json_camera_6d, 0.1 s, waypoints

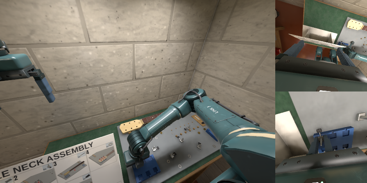R -5 371 469, 0 85 53, 93 -19 31, 19. L -314 30 253, 0 85 53, 93 -20 32, 110. Base. Head -22 32. Camera 609, 0 -85 -53
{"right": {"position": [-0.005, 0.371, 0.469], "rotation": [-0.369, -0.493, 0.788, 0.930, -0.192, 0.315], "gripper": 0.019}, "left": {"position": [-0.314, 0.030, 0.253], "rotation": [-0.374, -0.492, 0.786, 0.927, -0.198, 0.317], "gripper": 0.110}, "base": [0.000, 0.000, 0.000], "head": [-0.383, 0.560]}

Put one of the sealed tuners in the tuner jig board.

{"right": {"position": [-0.005, 0.371, 0.469], "rotation": [-0.368, -0.496, 0.786, 0.930, -0.186, 0.318], "gripper": 0.033}, "left": {"position": [-0.315, 0.031, 0.254], "rotation": [-0.374, -0.493, 0.786, 0.927, -0.199, 0.317], "gripper": 0.110}, "base": [0.000, 0.000, 0.000], "head": [-0.383, 0.560]}
